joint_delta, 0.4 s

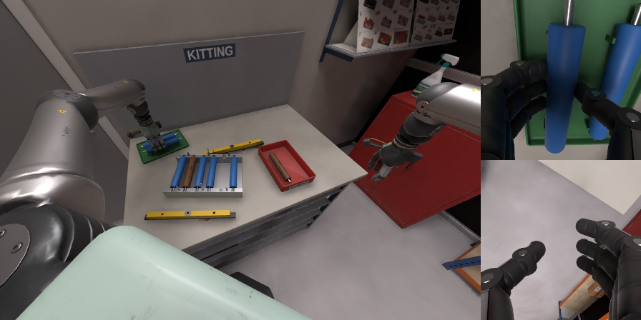R joints 107 27 -123 63 -74 19 137, 678 -304 988, 6 -7 -100, 98 -19 8, 32, tips 0 -26 145, 23 24 146, 0 24 146, -23 24 147. L joints 97 59 -124 45 -68 19 -43, 536 677 901, 4 6 -100, 54 84 7, 25, tips 0 21 144, 23 -21 146, 0 -21 146, -23 -21 146. Torso joints 755. Base. Head 23 48. Camera 130 33 1480, 61 26 -75, 39 -92 0

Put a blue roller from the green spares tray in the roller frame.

Rt500500500i500500500m500500500r500500500 L567522511556439461514485t500468484i500518493m500517493r500519493 B500500500
